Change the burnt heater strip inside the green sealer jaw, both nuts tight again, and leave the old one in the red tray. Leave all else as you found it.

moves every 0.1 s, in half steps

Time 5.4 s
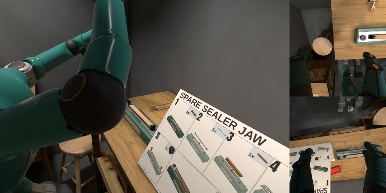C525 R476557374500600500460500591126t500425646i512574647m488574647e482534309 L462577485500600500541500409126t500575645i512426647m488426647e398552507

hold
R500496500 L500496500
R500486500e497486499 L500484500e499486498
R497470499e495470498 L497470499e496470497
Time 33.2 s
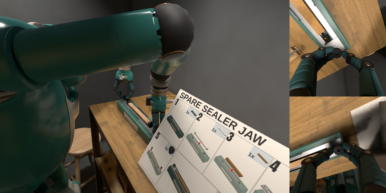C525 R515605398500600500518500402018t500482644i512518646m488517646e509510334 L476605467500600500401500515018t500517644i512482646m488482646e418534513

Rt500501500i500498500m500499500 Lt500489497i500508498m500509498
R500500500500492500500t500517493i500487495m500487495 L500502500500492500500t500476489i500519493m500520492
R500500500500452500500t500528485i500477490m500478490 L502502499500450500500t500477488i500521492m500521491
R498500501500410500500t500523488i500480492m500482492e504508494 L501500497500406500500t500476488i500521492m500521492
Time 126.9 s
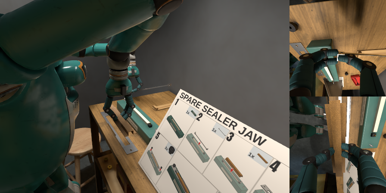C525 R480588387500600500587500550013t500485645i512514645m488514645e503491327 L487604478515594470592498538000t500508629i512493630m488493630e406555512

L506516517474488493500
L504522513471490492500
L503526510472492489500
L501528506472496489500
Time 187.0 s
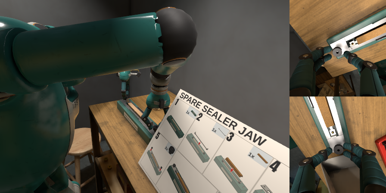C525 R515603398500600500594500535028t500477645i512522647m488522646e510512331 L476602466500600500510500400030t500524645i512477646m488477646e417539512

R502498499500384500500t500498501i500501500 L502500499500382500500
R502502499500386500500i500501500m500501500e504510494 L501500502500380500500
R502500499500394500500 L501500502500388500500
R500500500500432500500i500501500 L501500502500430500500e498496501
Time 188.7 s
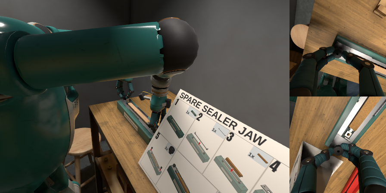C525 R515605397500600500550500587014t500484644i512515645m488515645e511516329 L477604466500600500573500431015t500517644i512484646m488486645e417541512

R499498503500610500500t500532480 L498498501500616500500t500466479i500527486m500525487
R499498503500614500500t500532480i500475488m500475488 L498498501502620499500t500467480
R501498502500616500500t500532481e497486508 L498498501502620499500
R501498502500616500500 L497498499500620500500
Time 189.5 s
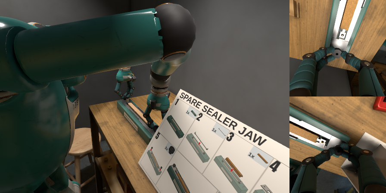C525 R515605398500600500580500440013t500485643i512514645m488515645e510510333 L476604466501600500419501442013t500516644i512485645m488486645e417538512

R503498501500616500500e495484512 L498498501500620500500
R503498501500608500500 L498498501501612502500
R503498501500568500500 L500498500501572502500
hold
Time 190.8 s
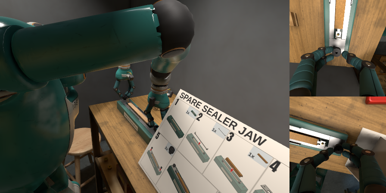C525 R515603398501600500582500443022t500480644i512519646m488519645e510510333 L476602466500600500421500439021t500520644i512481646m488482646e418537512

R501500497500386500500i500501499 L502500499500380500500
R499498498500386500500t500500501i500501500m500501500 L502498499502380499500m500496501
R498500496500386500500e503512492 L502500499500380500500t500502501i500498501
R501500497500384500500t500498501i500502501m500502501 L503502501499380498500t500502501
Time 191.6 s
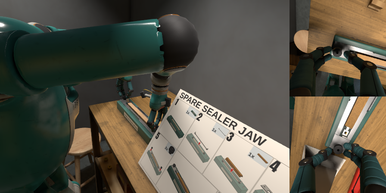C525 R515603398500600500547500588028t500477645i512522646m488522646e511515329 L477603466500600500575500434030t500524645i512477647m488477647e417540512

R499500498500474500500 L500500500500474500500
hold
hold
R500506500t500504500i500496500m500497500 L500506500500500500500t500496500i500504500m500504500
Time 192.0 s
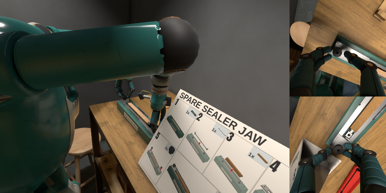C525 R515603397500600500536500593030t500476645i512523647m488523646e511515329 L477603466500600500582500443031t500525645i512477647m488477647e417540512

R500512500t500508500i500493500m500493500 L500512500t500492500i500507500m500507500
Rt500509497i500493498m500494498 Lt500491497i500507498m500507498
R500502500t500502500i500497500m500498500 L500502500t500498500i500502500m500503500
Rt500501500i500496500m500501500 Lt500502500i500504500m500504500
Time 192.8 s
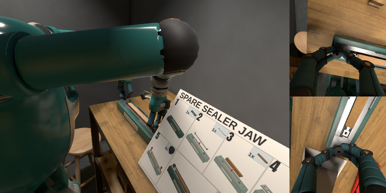C525 R515605397500600500558500582014t500485644i512515646m488517645e511515330 L477604466500600500566500425016t500518644i512484646m488485646e417541512

R501498502500616500500t500525487i500480491m500481492 L498498501500620500500i500527487m500526488e501484502
R501498502500616500500t500528485i500477490m500478491 L498498501500620500500t500467480m500525488
R501498502500616500500t500531482i500475488m500476489e495484509 L498498501502620499500
R501498502500616500500t500532480i500474487m500474488 L498498501500620500500
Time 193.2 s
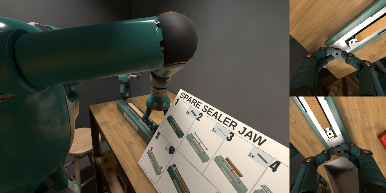C525 R515605398500600500600500500013t500485644i512515645m488516645e511513331 L476605466500600500472501404014t500516644i512484646m488486645e418538512

R500498500500616500500 L498498501500620500500
R502498499500616500500e495484509 L498498501500620500500
R500498500500616500500 L499498503500620500500
R499498498500614500500 L499498503500620500500
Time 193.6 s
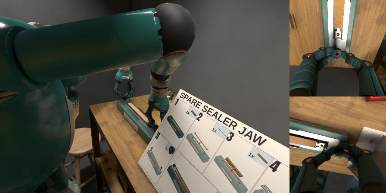C525 R515605398500600500565500424013t500485644i512515645m488515645e510510333 L476605467501600500408501462014t500516644i512484646m488486645e417537512

R499498498500606500500 L499498503501612502500
R499498498500568500500e495488507 L498498501501570502500
R497498499500526500500 L498498501500526500500
R496498497
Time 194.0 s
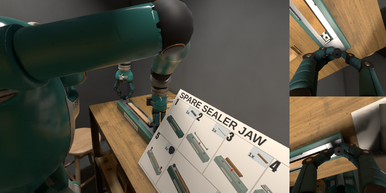C525 R515605399501600500518500402013t500485644i512515645m488515645e509508335 L476605467501600500401501515014t500516644i512484646m488486645e417536512

hold
Rt500525486i500480491m500481491 L500496500t500475487i500521491m500519492
R496492497t500509497i500493498m500493498 L500490500t500491497i500508498m500507498
R498486496500492500500t500499500i500501500m500501500 L500486500500492500500t500501500i500499500m500499500
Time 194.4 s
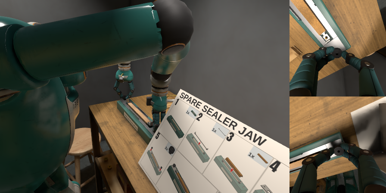C525 R515605398501600500519500402014t500484644i512515646m488516646e509508334 L476604467500600500401500514016t500517644i512483647m488485646e417536512

R498486496500452500500t500498500i500502500m500502500 L499486498500450500500t500502500i500498500m500498500
R497488499500408500500t500498499i500503499m500503499 L499488498500406500500t500503499i500498499m500497499
R497496499498388501500t500498499i500504499m500504499e505512493 L498498496500386500500t500503499i500497499m500497499e504500500
R499502498498384501500i500503500m500503500 L501504497500380500500t500503500i500496500m500495500
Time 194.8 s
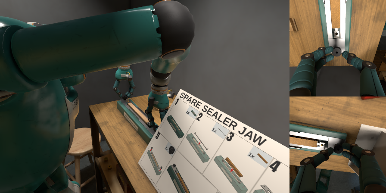C525 R515603398500600500568500426021t500481644i512519646m488519645e509509332 L476602466501600500409501458021t500520644i512481646m488482645e417536512

R500502500500384500500t500498500i500502500m500502500e505512491 L502502499500380500500t500503501i500496501m500495501
R499498498500384500500i500502500 L502498499500380500500t500503502m500496501
R499500498500386500500t500498501i500502501m500502501 L502500499500380500500m500497501
R499502498500386500500t500497501i500503501e504512494 L502502499497380499500t500502501i500499500
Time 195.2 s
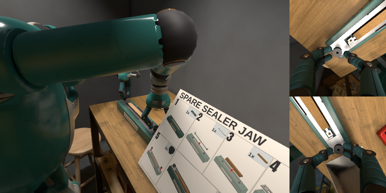C525 R515603398500600500599500514025t500479644i512521646m488521646e510513330 L476603466500600500487500401029t500524645i512478647m488478646e418538512

R502500499500384500500t500497501m500502501 L502500499499380498500i500499500
R502498499500384500500m500502501 L500498500500380500500
R501500497500384500500e502510495 L500498500500380500500
R502500499500392500500t500499500 L500500500500388500500
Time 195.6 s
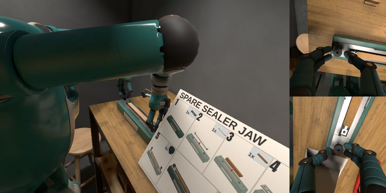C525 R515603397500600500554500584029t500476645i512523646m488523647e511515329 L477602466500600500569500428030t500524646i512477647m488477647e417539512

R500500500500434500500 L500500500500430500500
R500500500500476500500 L500500500500474500500
hold
L500500500
R500500500t500503500i500496500m500495500 Lt500496500i500504500m500504500
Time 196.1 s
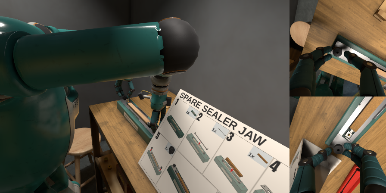C525 R515603397500600500536500593030t500476645i512523646m488523647e511516328 L477602466500600500583500444030t500524646i512477647m488477647e417540512

R500506500t500510500i500490500 L500506500t500495500i500510500m500510500
R500512500i500493500m500495500 L502510499t500495500i500505500m500505500
Rt500504501i500495500m500495500 L502508499t500495500i500505500m500505500
R500504500t500499500i500499500m500495500 Lt500495500i500501500m500501500
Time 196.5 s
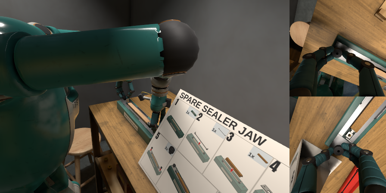C525 R515605397500600500536500593018t500482646i512517647m488519647e511517329 L477604466500600500583500444019t500519646i512483647m488483647e418541512

Rt500507497i500494498m500494498 Lt500494498i500505498m500505498
R500502500500508500500t500522489i500483493m500484493 L500502500500508500500t500480490i500517493m500517493
R498502501500548500500t500534480i500474487m500475487 L500502500500550500500t500469481i500527487m500527487e501490502
R498500501500590500500t500534480i500474487m500474488e499488507 L498500501500594500500t500466478i500529485m500529485
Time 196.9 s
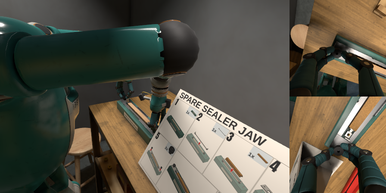C525 R515605397500600500550500587014t500484644i512514646m488516646e511517329 L477604466500600500573500432014t500516645i512485646m488485646e418540512

R498500501500610500500t500527485i500479491m500480491 L498500501500616500500t500467479m500528486
R501500502500614500500t500526486i500480491 L498500501500620500500i500528486
R501500502500616500500t500529484i500477490m500478490e495486509 L498498501500620500500
R501498502500616500500t500532480i500474487m500475488 L499498503500620500500
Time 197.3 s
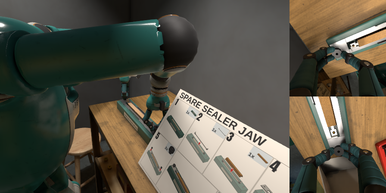C525 R515605398500600500598499521013t500485644i512514646m488516646e511514331 L476604466500600500494500400013t500516644i512485646m488486646e418538512

R501498502500616500500t500534479i500473486m500474487 L499498503500620500500
R503500501501616502500e497488508 L499498503500620500500
R503498501501616502500 L499498503500620500500
R502498499500616500500 L499498503500620500500
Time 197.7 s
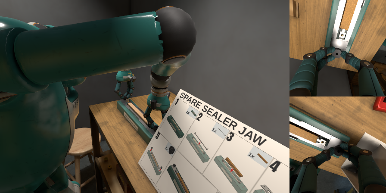C525 R515605398500600500580500440013t500485644i512514646m488516646e510511332 L476604466500600500418500442013t500516644i512485646m488486646e417537512

R502498499500616500500e494484510 L501498502500620500500
R500498500500608500500 L500498500500612500500
R500498500500568500500 L500498500500570500500
Rt500531481i500475488m500476489 L500500500500526500500
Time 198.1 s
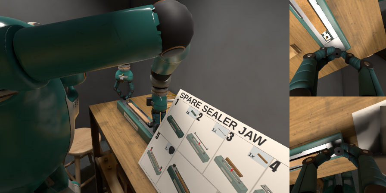C525 R515605398501600500520500402013t500485644i512514646m488516646e509509334 L476604467501600500401501513013t500516644i512485646m488486646e417536512

Rt500526486i500479491m500480492
Rt500524488i500481492m500482493
Rt500520491i500485494m500485494 L499498498501500502500t500474486i500522490m500521490
R499492498t500507497i500494498m500494498 L499492498t500491496i500508497m500507497
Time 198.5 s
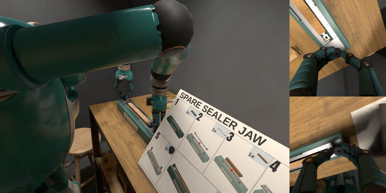C525 R515605398500600500519500402014t500485644i512514646m488516646e509509334 L476604467501600500401501515013t500516644i512485646m488486646e417536512

R499488498500492500500t500499500i500501500m500501500 L499488498500492500500t500501500i500499500m500499500
R499488498500452500500t500498500i500502500m500502500 L499488498500450500500t500502500i500498500m500498500
R497488499500410500500t500498499i500503499m500503499e503504492 L499490498500406500500t500503500i500497500m500498500e502494499
R497498499500390500500t500497499i500503499m500503499e504510494 L499498498500384500500t500504500i500496500m500497500e503498501
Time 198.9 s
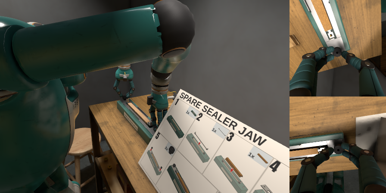C525 R515603398501600500551500414020t500481645i512517646m488518646e509509333 L476602466501600500402501479018t500518644i512483646m488483646e417535512

R499504498500386500500t500495500i500506500m500504500 L500502500500380500500t500505500i500494500m500494500
R502502499500384500500i500506501m500504501 L502502499500380500500m500494500
R500500500500384500500e504512494 L502500499500380500500t500503500
R499500498500384500500t500498501i500502501 L500500500499380498500t500502501
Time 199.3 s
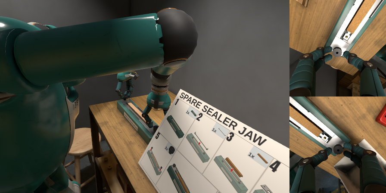C525 R515604398500600500598500482029t500477645i512523647m488522646e510512331 L476603466500600500455500411028t500523645i512478646m488478646e418537512

R499500498500384500500 L500500500499380498500
R501500497500386500500e502510495 L502500499500380500500
R501500497499386498500 L502500499500380500500
R501500497499384498500 L503500501500380500500
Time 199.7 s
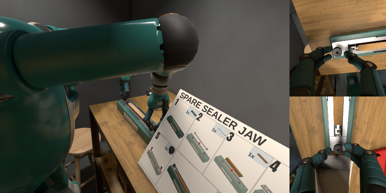C525 R515603398500600500584500554031t500475646i512524647m488523647e511514329 L476603466500600500532500405030t500524645i512477646m488477646e418538512

R499502498500392500500e503510496 L500502500500388500500e500500500
R500498500500434500500 L502500499499430498500
R500498500500476500500 L500498500499476498500
L500500500500496500500
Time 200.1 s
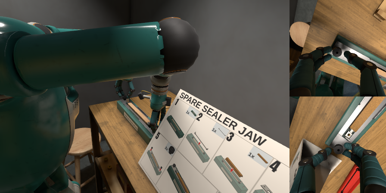C525 R515603397500600500536499593031t500475646i512524647m488523647e511516328 L477603466501600500582499443030t500524645i512477646m488477646e417538512

hold
hold
R500506500t500504500i500495500m500496500 L500506500t500496500i500503500m500503500
R500512500t500510500i500494500m500495500 L498512501t500490500i500510500m500510500
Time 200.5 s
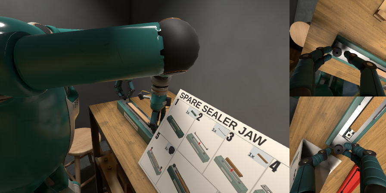C525 R515604397500600500536499593030t500476646i512523647m488523647e511516328 L477603466501600500583500444030t500524645i512477646m488477646e418539512

R500510500t500505500i500494500 Lt500491497i500506499m500506499
Rt500505500i500494500m500495500 Lt500498500i500501500m500501500
Rt500500499i500494500m500495500 L500500500t500501500i500499500m500504500
R500500500500508500500t500515494i500490496m500490496 L500500500500508500500m500503501
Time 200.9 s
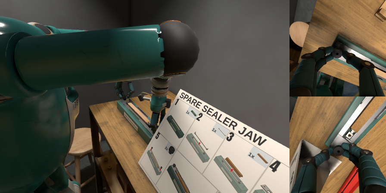C525 R515605397500600500536499593019t500481646i512517647m488518647e511517329 L477604466501600500583500443021t500519645i512481646m488482646e418539512

R500500500500548500500t500528486i500480490m500480491 L500500500500550500500i500499500
R498500501500590500500t500537477i500473485m500472486e498492505 L500500500500594500500t500494498i500504499m500503499
R499498503500610500500t500535478 L500500500500616500500t500481492i500514495m500512495
R501498502500614500500i500473486m500472486e497486508 L501498502500620500500t500469483i500524490m500521489
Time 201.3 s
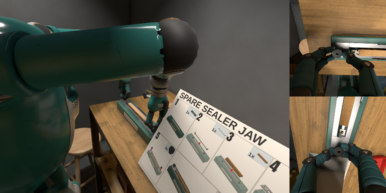C525 R515605398500600500580500560013t500485644i512515646m488517646e511516330 L476605466500600500538500407016t500518645i512483646m488486646e418539512

R502496504500616500500 L501498502500620500500t500466479i500527487m500527486
R501498502500616500500 L501498502502620499500m500526486
R503496501500616500500e496486506 L501498502502620499500t500467480m500526487
R503496501500616500500 L501498502500620500500
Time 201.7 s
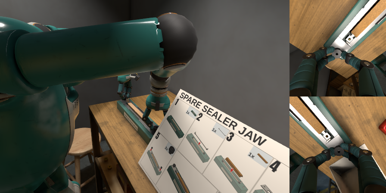C525 R515605398500600500598500478013t500485644i512515646m488516646e511513331 L476605466500600500451501413013t500516644i512485645m488487645e418537512

R503496501500616500500e496484506 L501498502500620500500
R502496499502616499500 L501498502500620500500
R502496499500614500500e495482507 L501498502500620500500
R502496499501608502500 L500498500500612500500
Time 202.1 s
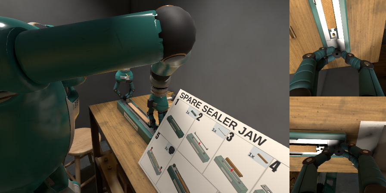C525 R515605398500600500547500412013t500485644i512514646m488516646e510511333 L476605467500600500401501483013t500516644i512485645m488487645e417536513

R502496499500568500500 L500498500500570500500
R499496498500524500500 Lt500469482i500525488m500524488
L499498498500504500500t500474487i500520492m500520491
Lt500477489i500518493m500518492
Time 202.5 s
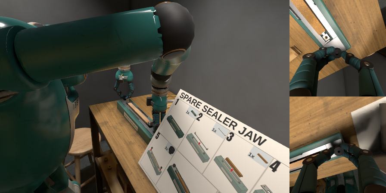C525 R515605399500600500518500402013t500485644i512515646m488516646e509510334 L476605467501600500401501515013t500516644i512485645m488487645e417536513

R499496498t500526486i500479491m500478491 L499496498t500482492i500514495m500514494
R499490498t500509496i500493497m500492497 L499490498t500493497i500505498m500505498
R499486498500492500500t500499500i500501500m500501500 L499486498501492502500t500501500i500499500m500499500
R499486498500452500500t500498500i500502500m500502500 L499486498500450500500t500502500i500498500m500498500
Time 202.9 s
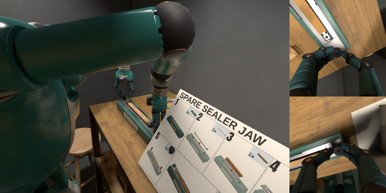C525 R515604398500600500525500403017t500482645i512516646m488518647e510510333 L476603467500600500400500508017t500518645i512483646m488485646e417536513

R498488501502410499500t500498500i500503500m500503500e501502493 L501488497500406500500t500503499i500498499m500498499e502492499
R497500499500390500500t500497499i500504499m500503499e504510494 L499500498500384500500t500503500i500496500m500497500
R498504496498384501500t500494500i500506500m500505500 L501504497500380500500t500504500i500496500m500494500
R499502498498384501500i500506500m500503500 L500502500498380501500t500504501i500496501m500494501
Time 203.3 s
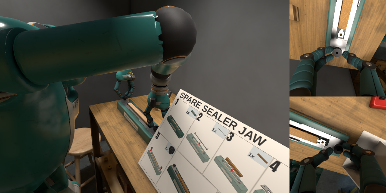C525 R515604398500600500588500452026t500478645i512521646m488522646e510511332 L476603466500600500428500430024t500521644i512480646m488481646e418535512

R499500498500386500500i500504501e503510492 L502498499500380500500t500504501i500497501m500495501
R499500498500386500500m500501500 L500500500500380500500
R499500498500384500500 L500500500500380500500m500498500
R501502497500384500500t500499501e503510492 L500500500500380500500i500499500
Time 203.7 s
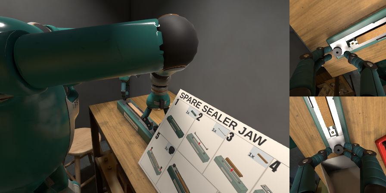C525 R515604398500600500594500535030t500476645i512524647m488523646e511515330 L476603466500600500510500400030t500524645i512477647m488477647e418537512

R501500497500386500500 L503498501500380500500
R502498499500386500500 L503498501499380498500
R500500500500392500500e502506495 L501500502500388500500
R502500499500432500500 L500500500500430500500
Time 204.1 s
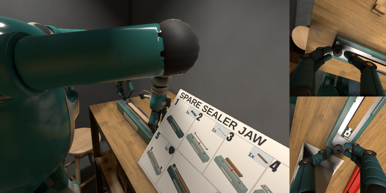C525 R515604397500600500540500591031t500475646i512524647m488523646e511516328 L477603467500600500580500440030t500524645i512477647m488477646e417539512

R500498500500476500500
hold
L500500500
R500500500t500505500i500495500m500497501 L500502500500500500500t500496500i500504500m500504500
R502506499t500511500i500489500m500490501 L500506500t500492500i500507500m500507500
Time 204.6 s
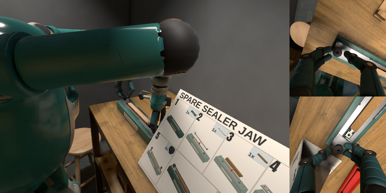C525 R515604397500600500537500593030t500476646i512523647m488523646e511516328 L477603466500600500582500443029t500524645i512477647m488477646e417539512

R502512499t500510497i500492498m500493499 L500512500t500491497i500507498m500507498
Rt500503500i500497500m500497500 Lt500498500i500503500m500502500
R500504500t500505498i500496498m500496498 Lt500502500i500501500m500504500
Rt500519492i500485494m500485494 Li500499501m500502501
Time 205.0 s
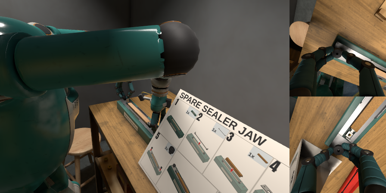C525 R515605397500600500537500593019t500482645i512518647m488518647e511517328 L477604466500600500582500443020t500519645i512482646m488482646e418540512

R500502500500508500500t500532483i500474489m500474489 L500502500500508500500m500503501
R500502500500546500500t500537478i500471486m500471486 L500500500500550500500t500493498i500505499m500504499e502490499
R498500501500590500500 L499500498500594500500t500481493i500515495m500513495
R499500503500612500500 L500498500502616499500t500477490i500518493m500516493
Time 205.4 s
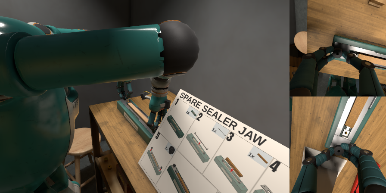C525 R515605397500600500566500575014t500485645i512515646m488515646e511517329 L476605466500600500557500418016t500518645i512484646m488486646e418538512

R499500503500614500500e497488508 L499500498502620499500t500476488i500519492m500518491
R501500502500614500500 L498498501500620500500t500474486i500521490m500521490
R501500502500616500500 L498498501500620500500t500471483i500524488m500523488
R501500502500616500500e497486508 L500498500500620500500t500469481i500526487m500525487
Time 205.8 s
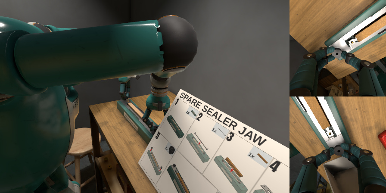C525 R515605398500600500600500499013t500485645i512515646m488515646e511515330 L476605466501600500472500404013t500516644i512485646m488487646e418537512

R503500501500616500500 L500498500500620500500
R503500501500616500500 L500498500500620500500
R503500501500616500500e497486508 L500498500501620502500
R503500501500616500500 L501496502501620502500
